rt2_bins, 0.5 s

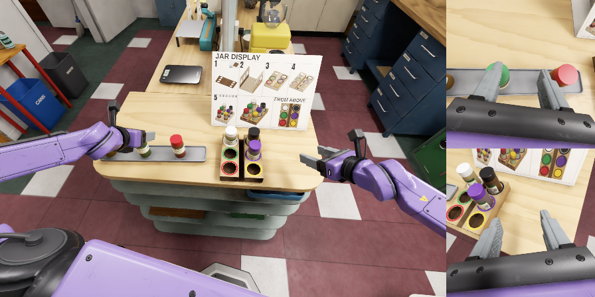R 531 -157 153, 61 53 -59, 65 -76 0, 60. L 469 402 143, 70 7 -71, 10 -100 1, 57. Base. Camera 121 20 660, 57 16 -81, 27 -96 0

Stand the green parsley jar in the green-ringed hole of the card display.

0 128 128 128 128 128 128 91 124 143 125 128 128 128 102 128 128 128
